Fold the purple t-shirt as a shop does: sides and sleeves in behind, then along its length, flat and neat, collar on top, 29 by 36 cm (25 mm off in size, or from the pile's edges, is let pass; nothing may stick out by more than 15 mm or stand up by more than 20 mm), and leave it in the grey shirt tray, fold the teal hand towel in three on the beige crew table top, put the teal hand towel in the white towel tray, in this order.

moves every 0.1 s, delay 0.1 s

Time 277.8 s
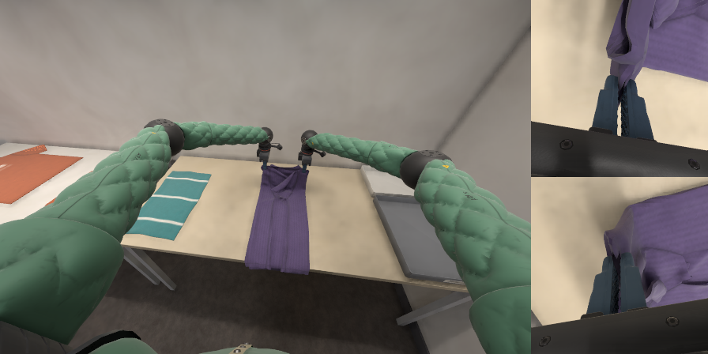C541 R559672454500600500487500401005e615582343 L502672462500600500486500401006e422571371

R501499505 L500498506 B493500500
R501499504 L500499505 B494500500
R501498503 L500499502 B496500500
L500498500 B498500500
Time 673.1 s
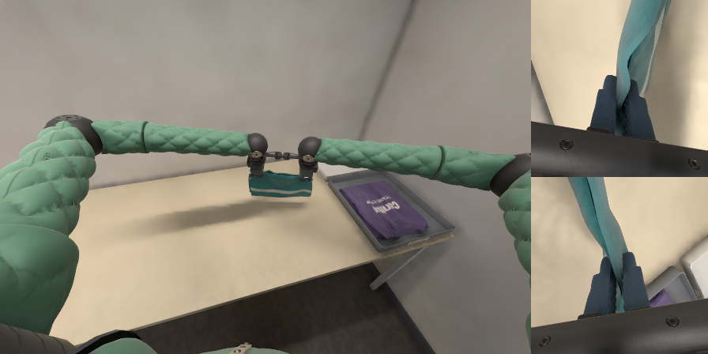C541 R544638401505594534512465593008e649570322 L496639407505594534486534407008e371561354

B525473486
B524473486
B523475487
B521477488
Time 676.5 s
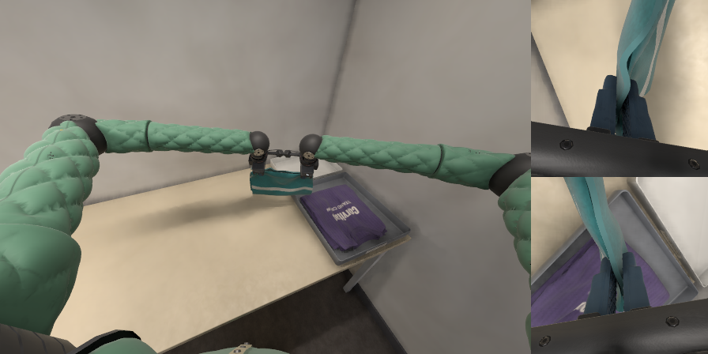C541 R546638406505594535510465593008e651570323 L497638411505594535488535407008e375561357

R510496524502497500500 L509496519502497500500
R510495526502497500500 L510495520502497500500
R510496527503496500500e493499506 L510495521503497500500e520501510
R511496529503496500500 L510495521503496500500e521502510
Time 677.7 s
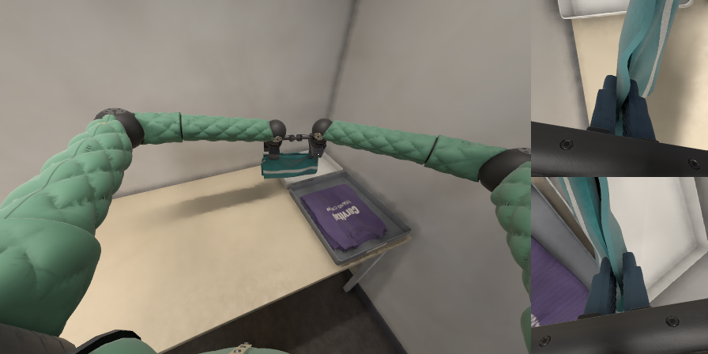C541 R560636442498590543495456590008e648569325 L511636439498590544503544410008e396561366

R516498537504494500500 L517499527503495500500
R517497537503494500500 L518497527504495500500
R516497536503494500500 L517497526504494500500
R514497535504495500500e479508514 L516498525504494500500e539506509
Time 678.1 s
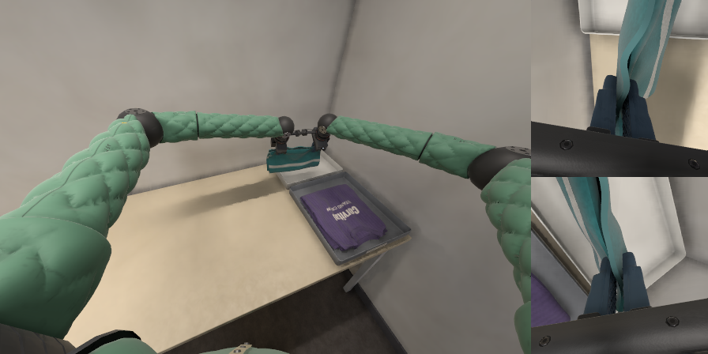C541 R567635458494588547488453587009e644569328 L519635450494588547510547412008e408562369

R513497531504495500500e479508514 L515498523503495500500
R512496529503495500500e477509515 L514497521503495500500
R510498527503496501500e477510514 L512497520503495500500
R509497527503496501500 L511498520503496500500
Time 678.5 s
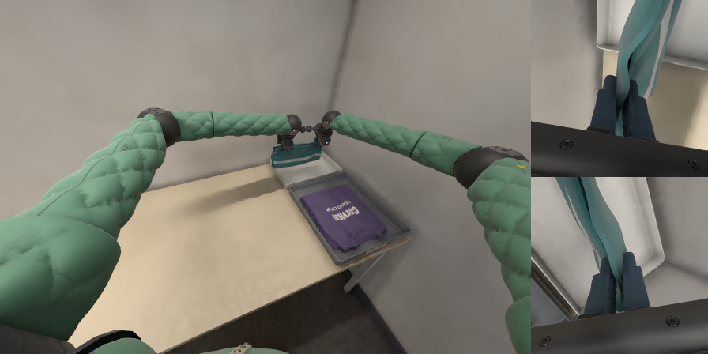C541 R572635471490586549482450585009e639571331 L525636460490586549516550415008e420562372

R509498527503496500500 L512499520503496500500
R509499526503496500500 L511499519503496501500
R509500526504496500500 L512499519504496501500
R509499525503496501500 L511499519504496501500
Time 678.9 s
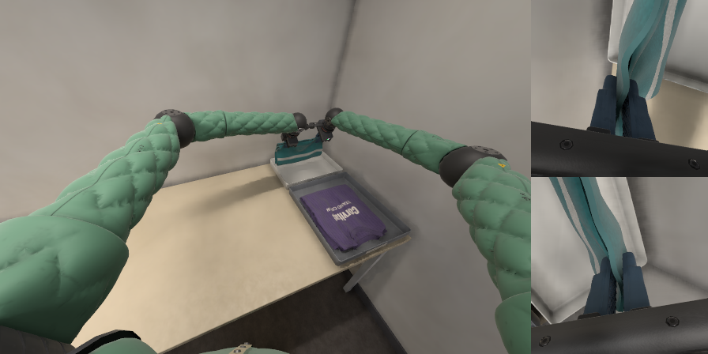C541 R577636483486585552478447582008e633573335 L531636469486585552521553418008e431564373

R508499523503496501500 L510501517503496500500
R507500521503496500500 L509501516503496500500
R506502518503497500500 L508501514503497500500
R504501516503498500500 L507501512502497500500
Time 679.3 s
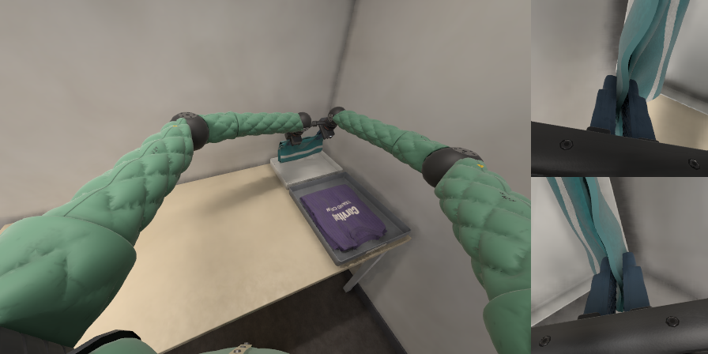C541 R581637492482583554474444578008e625577339 L535637477483582554525557421008e441566373

R503501513502498500500 L505502509502498500500
R502501509 L503503507
R502503506501499500500 L502505506501499500500
R500506504 L501507504e528512498
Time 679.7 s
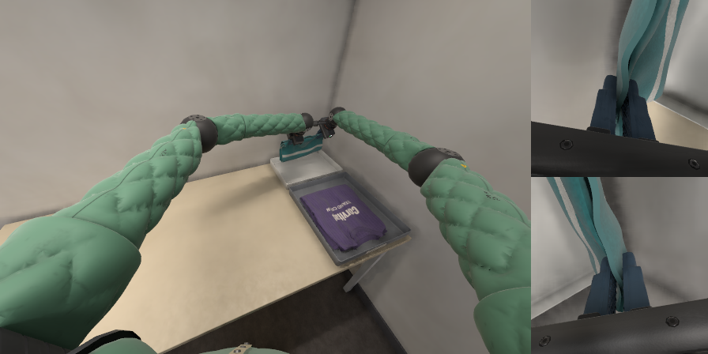C541 R582638498481582554472442577008e618579342 L538639481481581555526558423008e448568372

R501510503e465509513 L500511503
R500513502 L501513502
R500512502501499499500 L500515502
R499513500 L500515501500499500500
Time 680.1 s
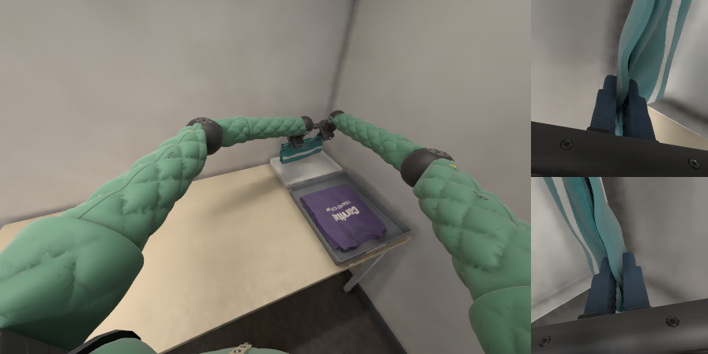C541 R583644500480581555472442576008e614580343 L538644483481581555527558423008e452570372

R500509499 L499511501
R499505499 L500507499
L499502499501500500500
hold
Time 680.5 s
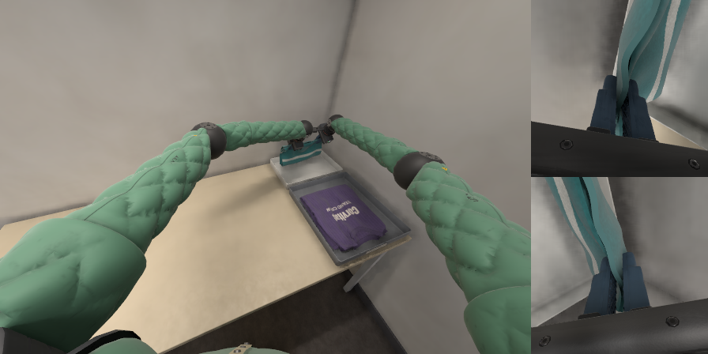C541 R583649501480581555471442576008e610584344 L539649483480582554527558423008e454573371

hold
R499496497
hold
hold
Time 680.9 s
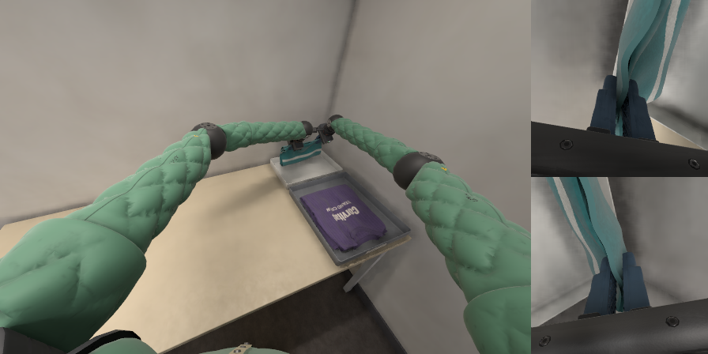C541 R583649501480581555471442576008e610584344 L539649483480581555527558423008e455574371

hold
hold
hold
hold
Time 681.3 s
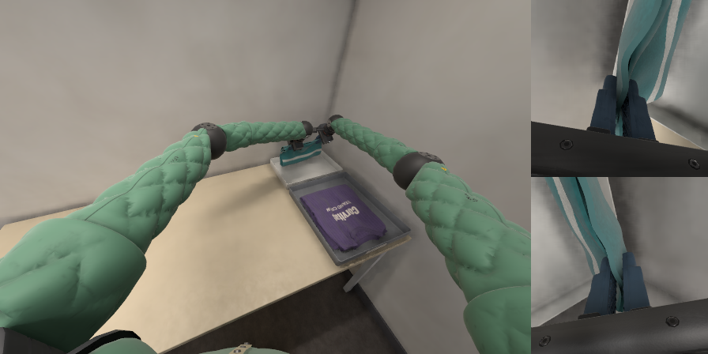C541 R583649501480581555471442576008e610584344 L539649483480581555527558423008e455574371

hold
hold
hold
hold
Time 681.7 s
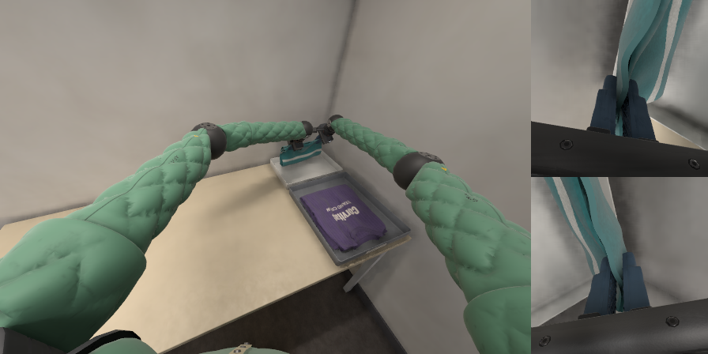C541 R583649501480581555471442576008e610584344 L539649483480581555527558423008e455574371

hold
hold
hold
R497497499501500500500 L497499500501499500500
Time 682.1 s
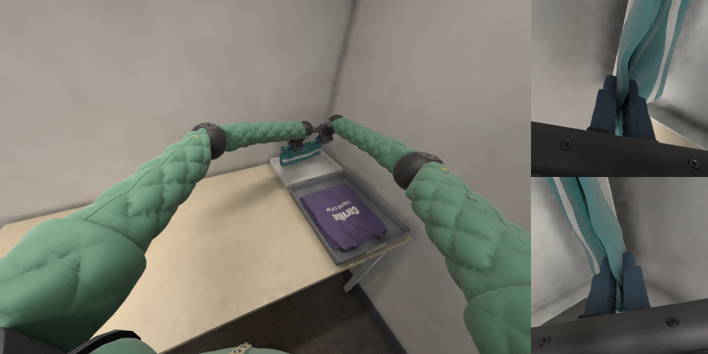C541 R583649501480581555471442576008e610584344 L539649483480581555527558423008e455574371

R496499501 L496500503502499500500
R494502503503500501500 L494503505503500501500
R495504503504500501500 L493505506503500501500
R496506502504500501500 L494507506503500501500
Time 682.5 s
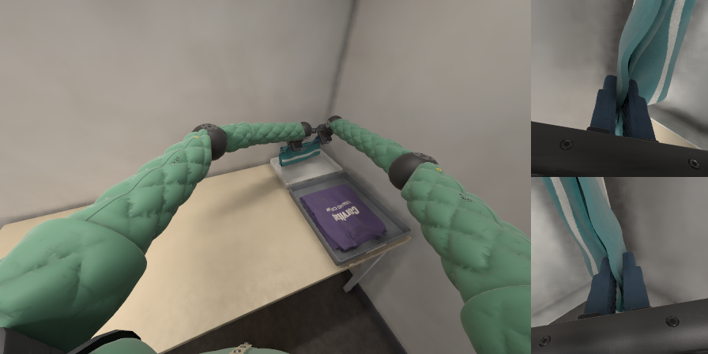C541 R582651503479580557472440575008e608585345 L537651485479580557527561425008e455574371

R496505501503500501500 L496506504503500500500
R497504498 L497507501
R498504495 L497507498
R500504494500500499500 L499507496500500500500
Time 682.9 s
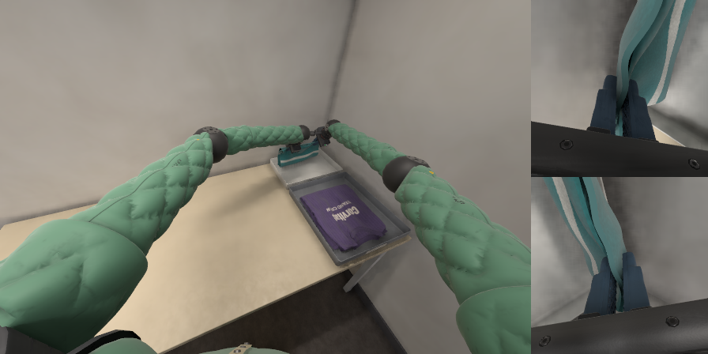C541 R581655504478578559473437573008e605588345 L536655487479578559526563427008e456577371

R501505493 L500507496
R500504493 L500508496499500500500
R501505492500500499500 L500508495
R500505491499500499500 L500508493499500499500
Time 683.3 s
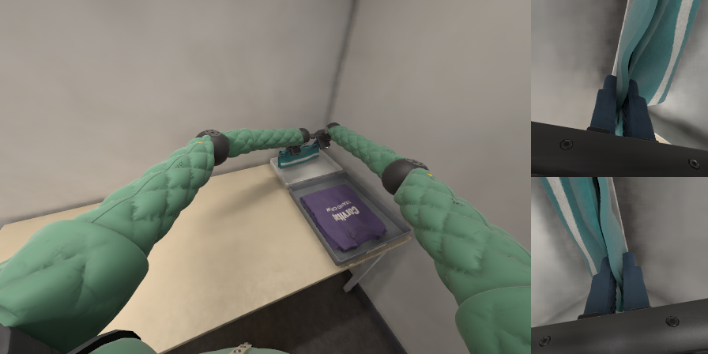C541 R582659503479579558472438573008e605590345 L536658486479579558526562426008e457579370

R501505490 L501508492499500499500
R502505488499500499500 L501508490499500499500
R504505487498500499500 L503508488498500499500e518511496
R503505486498500499500 L503508487498499499500
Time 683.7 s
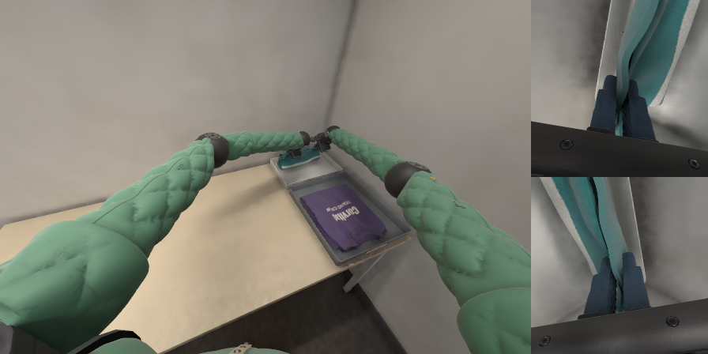C541 R583663500480580556471440575008e607592343 L537663483480580557527560425008e456581370

R504506485498500499500 L504507486498499499500
R504506485 L503509486498500499500
R503506486498500499500e486506504 L503508487498500499500
R503507487498500499500e485505504 L503509487498500499500
